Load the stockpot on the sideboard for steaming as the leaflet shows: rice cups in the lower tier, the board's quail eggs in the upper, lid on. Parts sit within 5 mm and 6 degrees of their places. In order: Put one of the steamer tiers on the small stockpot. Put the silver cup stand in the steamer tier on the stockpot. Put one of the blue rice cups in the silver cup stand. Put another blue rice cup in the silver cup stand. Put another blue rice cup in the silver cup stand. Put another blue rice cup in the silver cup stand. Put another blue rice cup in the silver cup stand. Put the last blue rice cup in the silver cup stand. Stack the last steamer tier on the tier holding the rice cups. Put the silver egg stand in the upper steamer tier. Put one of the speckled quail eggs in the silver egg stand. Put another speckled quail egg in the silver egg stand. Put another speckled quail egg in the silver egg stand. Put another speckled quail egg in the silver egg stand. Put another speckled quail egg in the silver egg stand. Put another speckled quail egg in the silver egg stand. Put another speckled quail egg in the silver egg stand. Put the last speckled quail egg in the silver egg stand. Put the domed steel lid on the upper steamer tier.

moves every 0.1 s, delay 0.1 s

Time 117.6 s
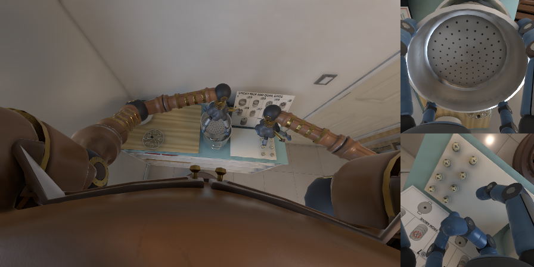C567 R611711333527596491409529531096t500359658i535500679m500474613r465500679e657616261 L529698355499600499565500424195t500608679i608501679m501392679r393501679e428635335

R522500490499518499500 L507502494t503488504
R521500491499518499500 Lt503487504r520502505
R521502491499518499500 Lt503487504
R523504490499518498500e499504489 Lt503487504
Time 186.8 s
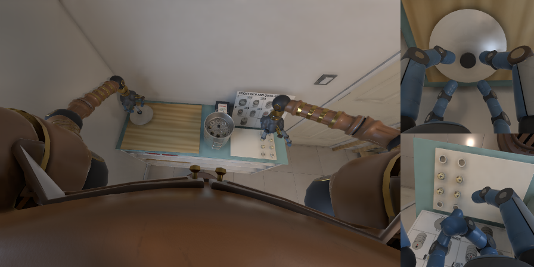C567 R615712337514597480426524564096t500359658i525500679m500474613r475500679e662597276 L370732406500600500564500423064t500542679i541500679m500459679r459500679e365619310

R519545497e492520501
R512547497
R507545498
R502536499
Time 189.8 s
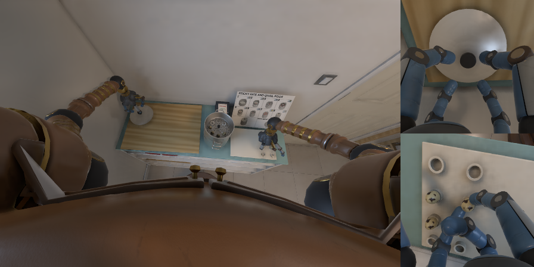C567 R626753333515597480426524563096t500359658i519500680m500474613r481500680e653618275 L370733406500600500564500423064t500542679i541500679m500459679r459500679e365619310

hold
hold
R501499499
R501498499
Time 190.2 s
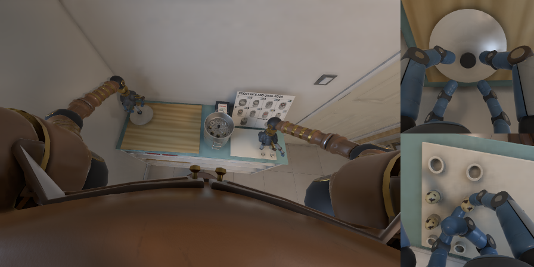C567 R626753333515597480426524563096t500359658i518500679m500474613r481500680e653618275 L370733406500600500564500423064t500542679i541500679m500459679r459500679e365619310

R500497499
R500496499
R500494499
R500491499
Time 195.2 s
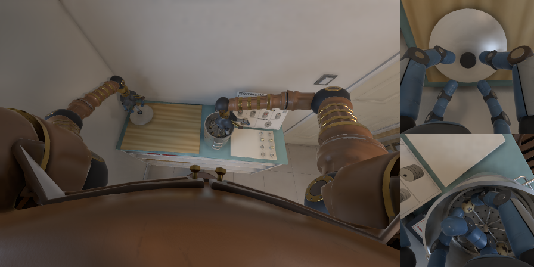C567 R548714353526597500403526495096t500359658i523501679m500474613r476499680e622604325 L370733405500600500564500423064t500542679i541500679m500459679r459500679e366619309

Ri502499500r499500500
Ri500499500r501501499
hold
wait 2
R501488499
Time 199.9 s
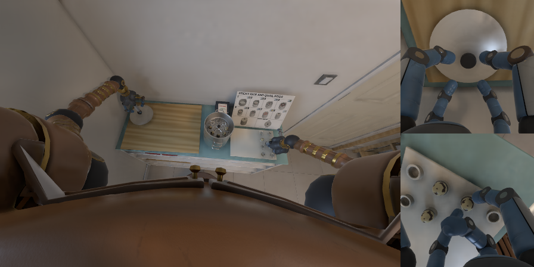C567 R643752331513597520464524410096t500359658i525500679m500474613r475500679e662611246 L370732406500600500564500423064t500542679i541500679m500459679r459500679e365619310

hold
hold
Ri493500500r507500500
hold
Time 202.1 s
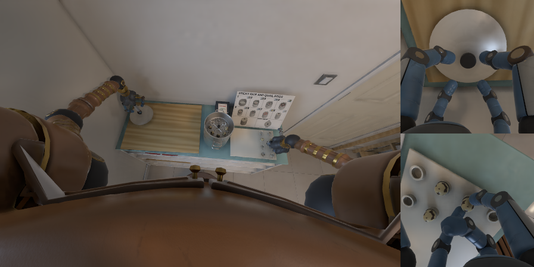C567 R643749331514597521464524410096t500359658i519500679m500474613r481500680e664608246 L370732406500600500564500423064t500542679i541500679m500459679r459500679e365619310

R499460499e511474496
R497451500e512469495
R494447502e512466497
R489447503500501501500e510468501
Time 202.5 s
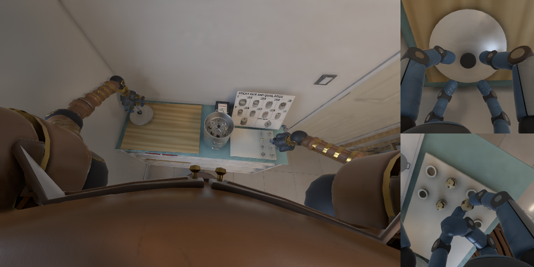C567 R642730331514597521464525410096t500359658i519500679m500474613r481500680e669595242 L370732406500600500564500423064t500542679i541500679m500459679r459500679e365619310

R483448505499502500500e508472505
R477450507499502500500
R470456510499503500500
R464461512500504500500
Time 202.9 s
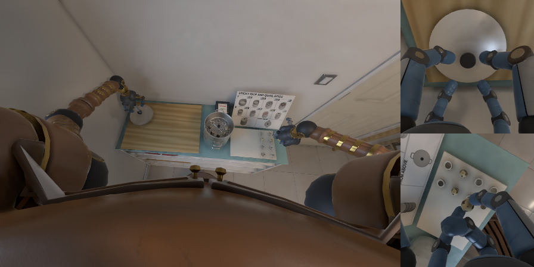C567 R634708334515597520462525411096t500359658i518500679m500474613r481500680e671585245 L370732406500600500564500423064t500542679i541500679m500459679r459500679e365619311

R458468514500504500500
R455474515499504500500
R451481516499505500500
R449487517500505500500
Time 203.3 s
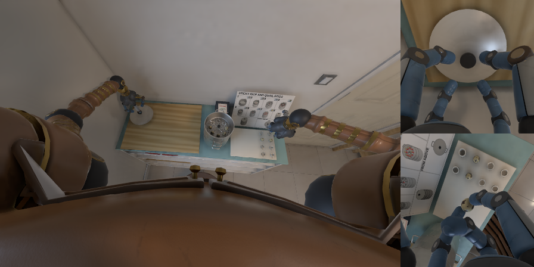C567 R619696339516597520457525413096t500359658i518500679m500474613r481500680e671585254 L370732406500600500564500423064t500542679i541500679m500459679r459500679e365619311

R448492517500505500500e483526546
R447495516500505500500
R447498516500505500500
R448500517500505500500
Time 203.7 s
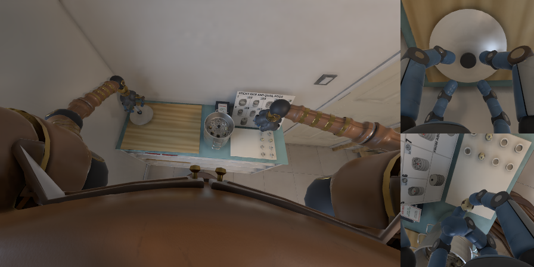C567 R593692347517597518449524418096t500359658i518500679m500474613r481500680e661598278 L370732406500600500564500423064t500542679i541500679m500459679r459500679e365619310

R448500517500505500500
R448500517500504500500
R449501516500504500500
R449501516501505500500
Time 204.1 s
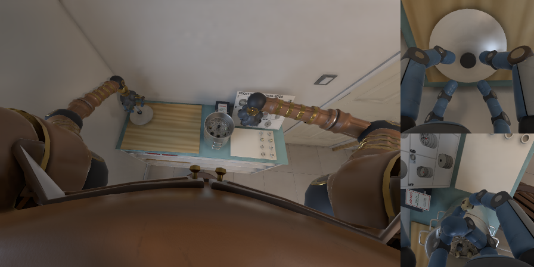C567 R570692355518597516443524421096t500359658i518500679m500474613r481500680e646607298 L370732405500600500564500423064t500542679i541500679m500459679r459500679e365619310

R449502516501505500500
R452503515501504500500
R463505512501503501500
R476506507501502501500
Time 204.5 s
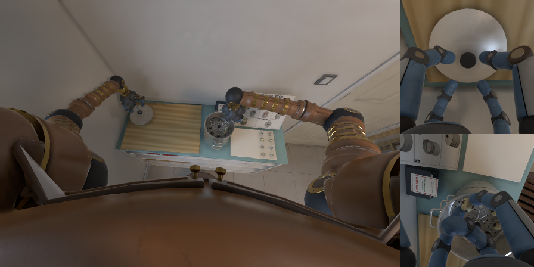C567 R549694362520597515437524426096t500359658i518500679m500474613r481500680e630615312 L370733405500600500564500423064t500542679i541500679m500459679r459500679e366619309

R489503503
hold
hold
hold
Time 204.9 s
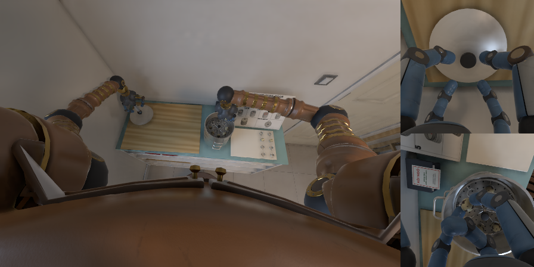C567 R544695364520597515436524427096t500359658i518500679m500474613r481500680e627616314 L370732405500600500564500423064t500542679i541500679m500459679r459500679e365618309

R501508498
R501517498501501501500
R502527498
R502532498501500501500
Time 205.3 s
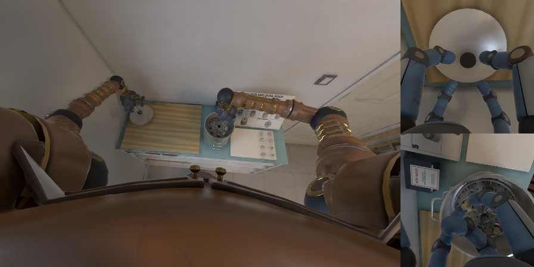C567 R544700363519597515435524428096t500359658i518500679m500474613r481500680e626619312 L370733405500600500564500423064t500542679i541500679m500459679r459500679e366619309

R501528498
R501520499
R501513499
R501509498
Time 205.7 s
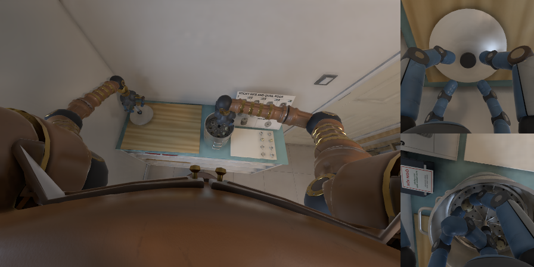C567 R544711364519597516435524428096t500359658i518500679m500474613r481500680e625622310 L370732405500600500564500423064t500542679i541500679m500459679r459500679e365619309

hold
R501501499
hold
hold
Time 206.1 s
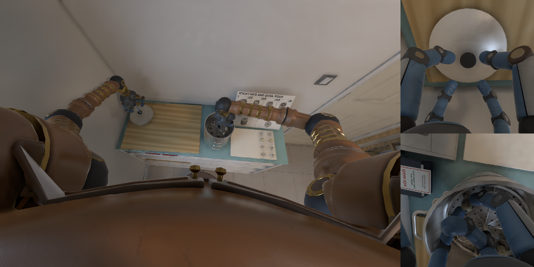C567 R544713363518597516436524428096t500359658i518500679m500474613r481500680e625623310 L370732405500600500564500423064t500542679i541500679m500459679r459500679e365619310

Ri507500500r493500500
hold
Ri507500500r493500500
Ri505500500r495500500
Ri501500500r499500500
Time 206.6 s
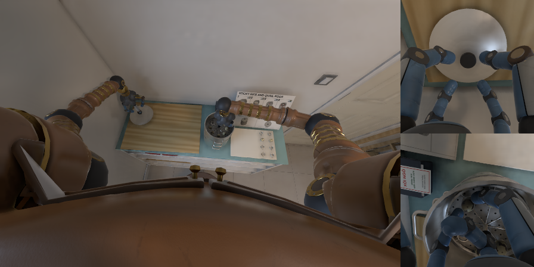C567 R544713363518597516436524428096t500359658i525500679m500474613r475500680e625623310 L370732405500600500564500423064t500542679i541500679m500459679r459500679e365619310

hold
hold
Rr501500499
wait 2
R501488499
R502475499
R503462499
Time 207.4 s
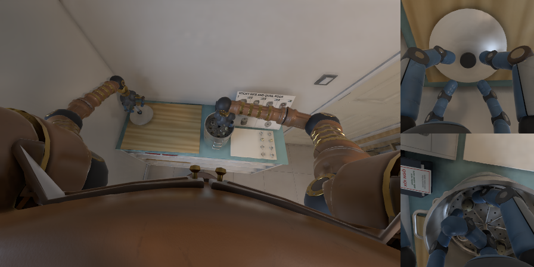C567 R544710363518597516436524428096t500359658i525500679m500474613r475500679e626621310 L370733405500600500564500423064t500542679i541500679m500459679r459500679e366618309

R506456497
R523466492499497500500
R540483487499495499500
R550494485499495500500
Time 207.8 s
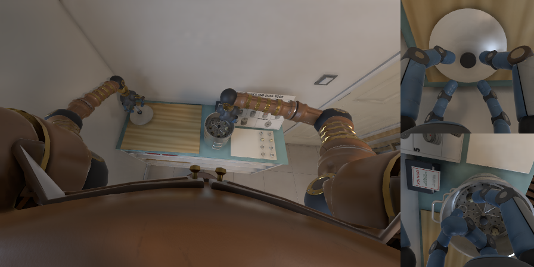C567 R551695362518597517438524426096t500359658i525500679m500474613r475500679e637613306 L370733405500600500564500423064t500542679i541500679m500459679r459500679e366619309

R552499484499494500500
R552500484499494500500
R551500485500494500500
R551499485500494499500
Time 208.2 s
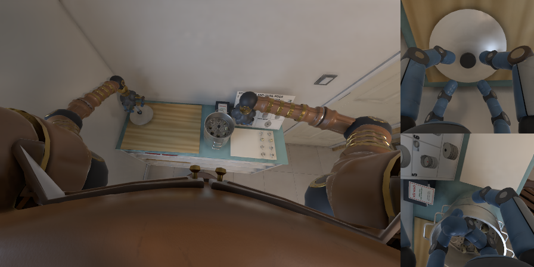C567 R573694356516597518445524420096t500359658i525500679m500474613r475500679e652605290 L370732405500600500564500423064t500542679i541500679m500459679r459500679e365619310

R551499484499494499500
R551499484499495500500
R551500485500495500500
R551502484500494500500
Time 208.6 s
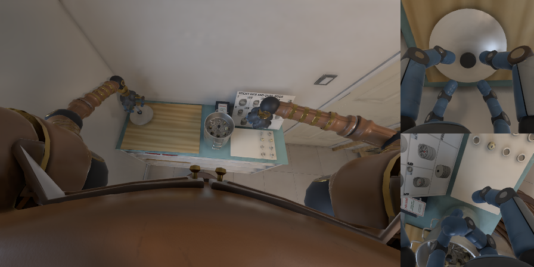C567 R592694350516597519452524416096t500359658i525500679m500474613r475500679e662596277 L370732405500600500564500423064t500542679i541500679m500459679r459500679e365619310

R550504484500494500500
R547512486500495500500e511487466
R543522487500495500500e506496472
R533534490500496500500e501507482
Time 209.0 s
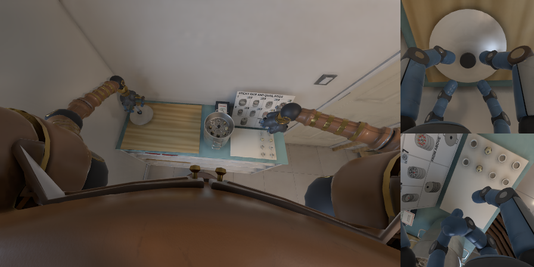C567 R614697345514597520459524412096t500359658i525500679m500474613r475500679e669587260 L370732406500600500564500423064t500542679i541500679m500459679r459500679e365619310

R523543492e496518492
R512549495500499499500e492528500
R503550498e489534504
R499550499
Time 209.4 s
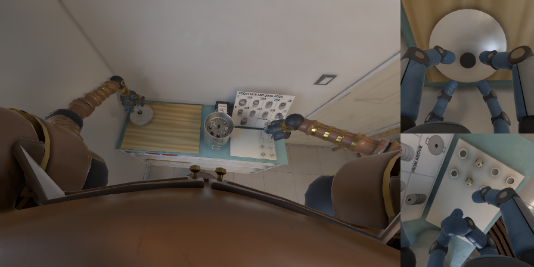C567 R625715342514597520463524410096t500359658i525500679m500474613r475500679e668594255 L370732406500600500564500423064t500542679i541500679m500459679r459500679e365619310

R499548499
R499538498501500500500
R498526498
R499513499
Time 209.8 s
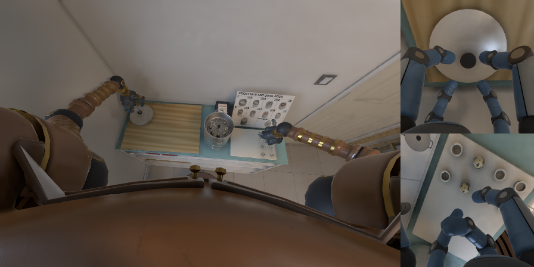C567 R625737341514597520464524410096t500359658i525500679m500474613r475500679e663608257 L370732406500600500564500423064t500542679i541500679m500459679r459500679e365619310

hold
hold
hold
R501508502
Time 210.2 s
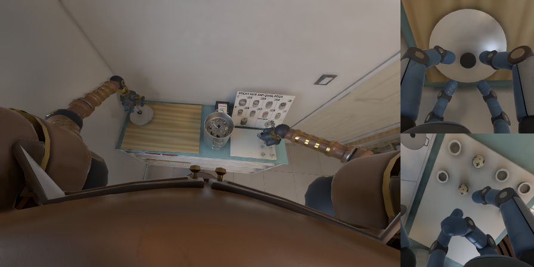C567 R625739342514597520464524410096t500359658i525500679m500474613r475500679e662609257 L370732406500600500564500423064t500542679i541500679m500459679r459500679e365619310

R503517506500499500500
R504524509
R505526511e489517512
R504521508
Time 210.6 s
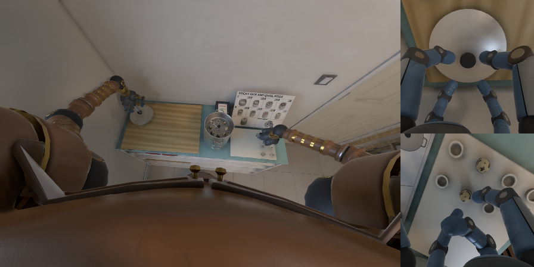C567 R626749346513597520464524410096t500359658i525500679m500474613r475500679e658614262 L370732406500600500564500423064t500542679i541500679m500459679r459500679e365619310

R502512504
R501505501
hold
hold
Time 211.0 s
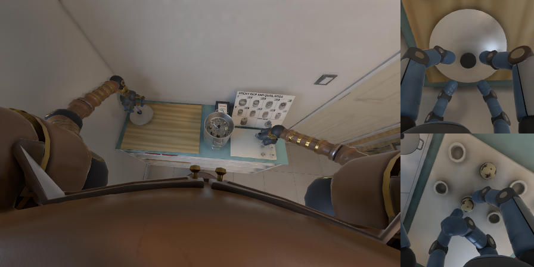C567 R627753347513597520464524410096t500359658i525500679m500474613r475500679e657616263 L370732405500600500564500423064t500542679i541500679m500459679r459500679e365618310

hold
Ri493500500r507500500
hold
Ri493500500r507500500
hold
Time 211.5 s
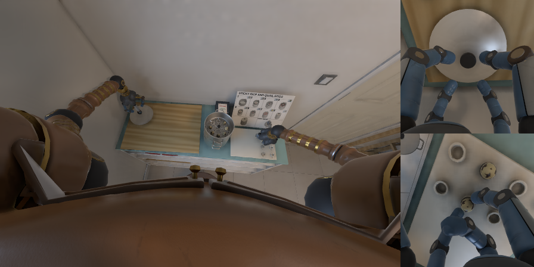C567 R627752347514597520464524410096t500359658i521500680m500474613r479500679e657617263 L370732406500600500564500423064t500542679i541500679m500459679r459500679e365619310

Ri495500499r506500499
Ri493501497r507500498
Ri491501496r509500497
Ri490501494r511500495
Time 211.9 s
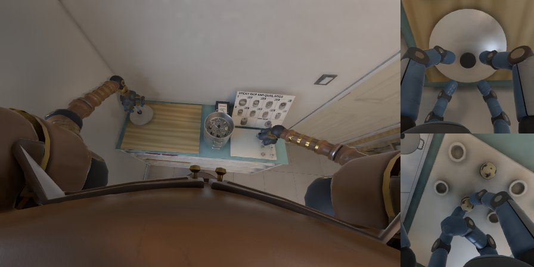C567 R627752347514597520464524410096t500359658i519500680m500474613r481500680e657616263 L370732406500600500564500423064t500542679i541500679m500459679r459500679e365619310

Ri489501494r512501493
Rr510501494
hold
hold
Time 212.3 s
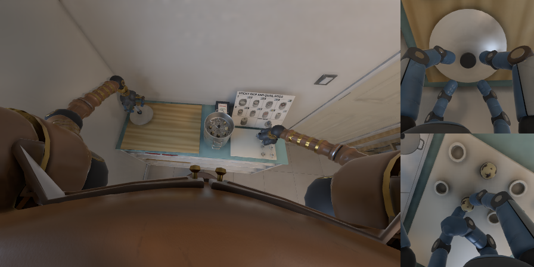C567 R627752347514597520464524410096t500359658i518500679m500474613r481500680e657616263 L370732406500600500564500423064t500542679i541500679m500459679r459500679e365619310

R500499499
R500498499
R500497499
R500496499
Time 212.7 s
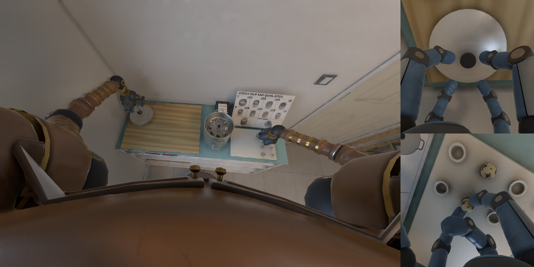C567 R627752347514597520464524410096t500359658i518501679m500474613r481501680e657616263 L370732406500600500564500423064t500542679i541500679m500459679r459500679e365618310

R500494499
R500490499
R500483499
R500475499
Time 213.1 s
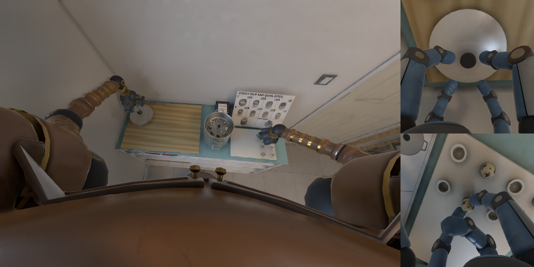C567 R627747347514597521464524410096t500359658i518501679m500474613r481501680e659613262 L370732406500600500564500423064t500542679i541500679m500459679r459500679e365618310

R500463500500499500500
R498454500e513473498
R495450500e512472498
R492449501500499500500e511470502
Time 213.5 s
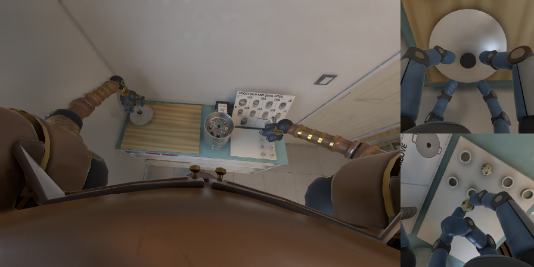C567 R626732347514597521465524410096t500359658i518501679m500474613r481501680e663605261 L370732406500600500564500423064t500542679i541500679m500459679r459500679e365618310

R487450503499498500500e509471507
R481453504499497500500
R475456505499497500500
R470459507500496501500
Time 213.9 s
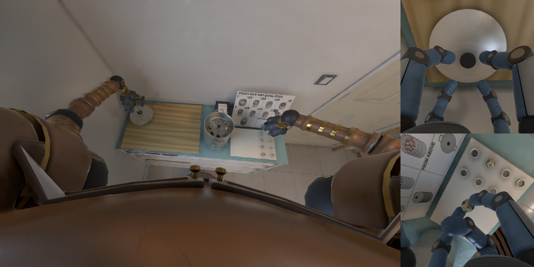C567 R618708349513597521469525408096t500359658i518501679m500474613r481501680e668591263 L370732406500600500564500423064t500542679i541500679m500459679r459500679e365619310

R463465508500495501500
R458471509499494500500
R455478510499494500500
R453484511500494500500
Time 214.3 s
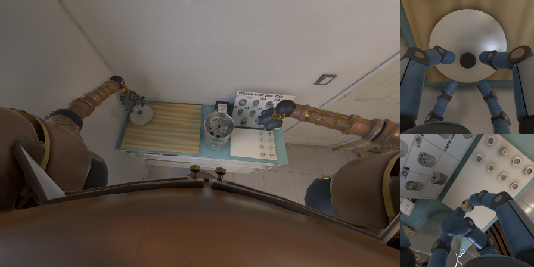C567 R603696353511597522475524406096t500359658i518501679m500474613r481501680e667587271 L370732406500600500564500423064t500542679i541500679m500459679r459500679e365619310

R451490511500493500500
R451493511500493500500
R450496510500493500500
R450499510500493500500e474516539
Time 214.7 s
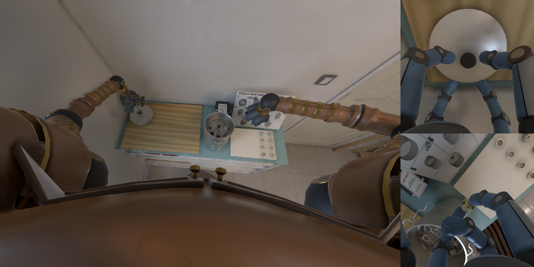C567 R578692358509597523486524404096t500359658i518501679m500474613r481501680e658590291 L370732405500600500564500423064t500542679i541500679m500459679r459500679e365619310

R451500511500493501500
R451500511500493501500
R451500511501493500500
R450501511501493500500
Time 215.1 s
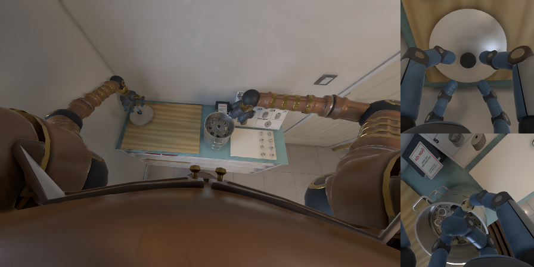C567 R556692363506597524496524403096t500359658i518501679m500474613r481501680e645595308 L370732405500600500564500423064t500542679i541500679m500459679r459500679e365619310

R452502511501494500500
R455503510500494501500
R465505506500495501500
R478505504501497501500
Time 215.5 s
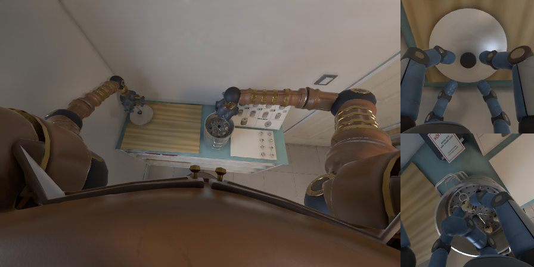C567 R537694368504597524505523403096t500359658i518501679m500474613r481501680e631599320 L370733405500600500564500423064t500542679i541500679m500459679r459500679e366619309

R491503501
hold
hold
R501499499500499500500
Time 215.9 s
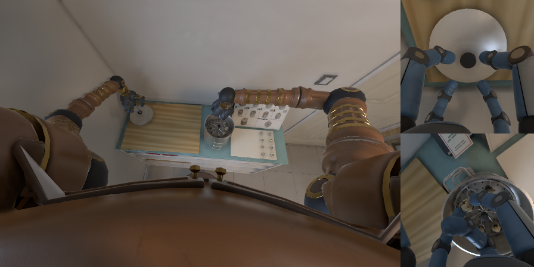C567 R534695369503597524505524403096t500359658i518501679m500474613r481501680e629600321 L370732405500600500564500423064t500542679i541500679m500459679r459500679e365619309

hold
hold
R501508499501502501500
R501518498501503503500
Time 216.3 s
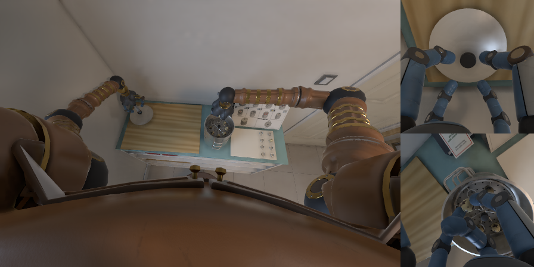C567 R534695369503597525506524403096t500359658i518501679m500474613r481501680e629600322 L370733405500600500564500423064t500542679i541500679m500459679r459500679e366619309

R501527498501502503500
R501531499501501502500
R501529498
R500521499
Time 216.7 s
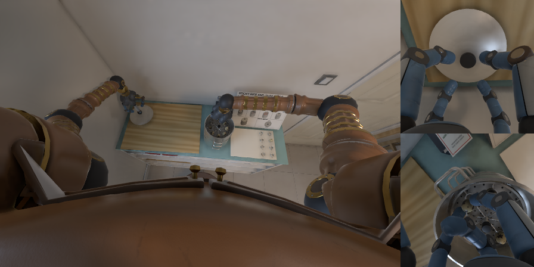C567 R534708369501597525502525403096t500359658i518501679m500474613r481501680e628607319 L370732405500600500564500423064t500542679i541500679m500459679r459500679e365619310

R500514498501500500500
R501508499
R501504498
hold
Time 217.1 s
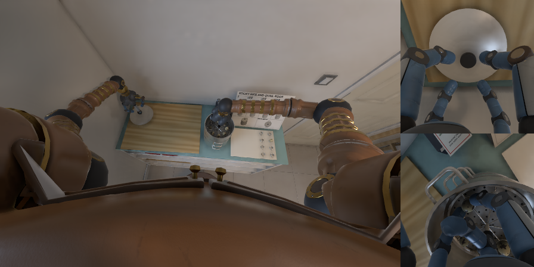C567 R534714369501597526502526403096t500359658i518501679m500474613r481501680e627611317 L370733405500600500564500423064t500542679i541500679m500459679r459500679e366619309

hold
hold
R501499499i507500500r493500500
hold
Ri507500500r493500500
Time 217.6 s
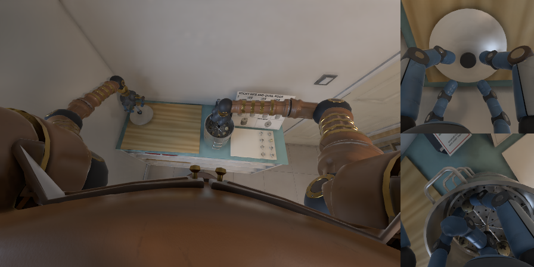C567 R534714369501597526502526403096t500359658i522501679m500474613r478501679e626611317 L370733405500600500564500423064t500542679i541500679m500459679r459500679e366619309

Ri506500500r495500500
Ri501499500r499499500
Rr501499500
hold
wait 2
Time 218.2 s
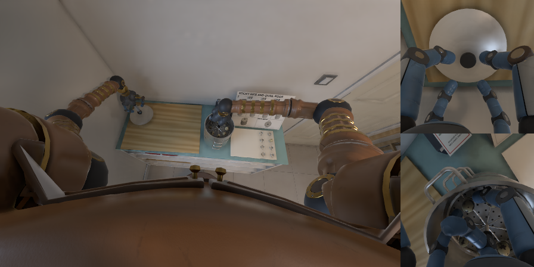C567 R534714369501597526502526403096t500359658i525500679m500474613r475500679e626611317 L370733405500600500564500423064t500542679i541500679m500459679r459500679e365619309

R501487499
R502474498
R508462497500501500500
R516456495499502500500
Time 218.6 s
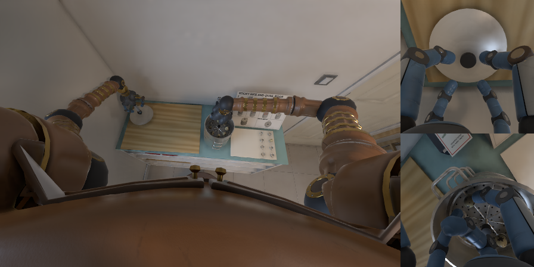C567 R535704368501596526502526404096t500359658i525500679m500474613r475500679e630606318 L370733405500600500564500423064t500542679i541500679m500459679r459500679e366619309

R531467491499503500500
R545483488498504500500
R553494486498505501500
R554498485498506501500
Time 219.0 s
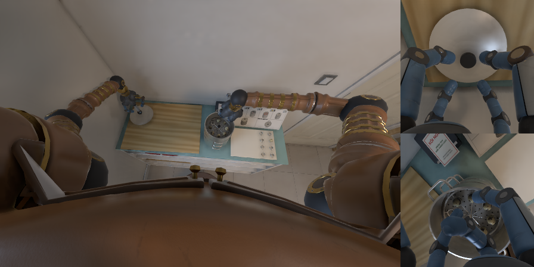C567 R552694364502597524496525403096t500359658i525500679m500474613r475500679e644597308 L370733405500600500564500423064t500542679i541500679m500459679r459500679e366619309

R554500485498506500500
R554500485498506500500
R553499486498505500500
R553499485498505500500e524487462
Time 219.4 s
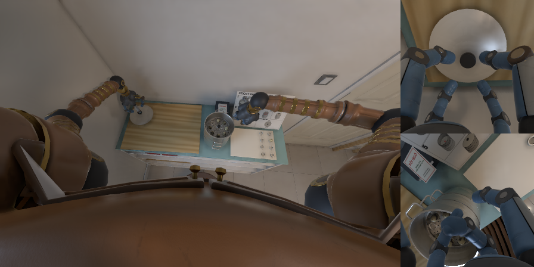C567 R575694358503598522488522403096t500359658i525500679m500474613r475500679e657591291 L370732405500600500564500423064t500542679i541500679m500459679r459500679e365619310

R553499485498506500500
R553500485498506500500
R553501485498505501500
R553503486498505501500
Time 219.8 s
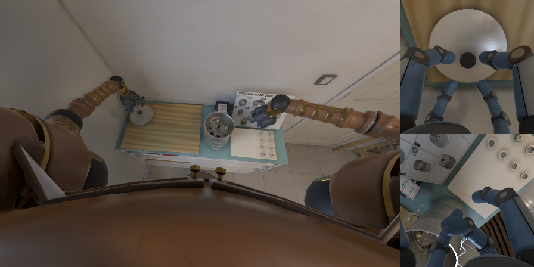C567 R599694352504598519480519404096t500359658i525500679m500474613r475500679e667585273 L370732405500600500564500423064t500542679i541500679m500459679r459500679e365619310

R552506486499506500500
R551510486499506500500
R550516486498505500500
R548521487499505500500
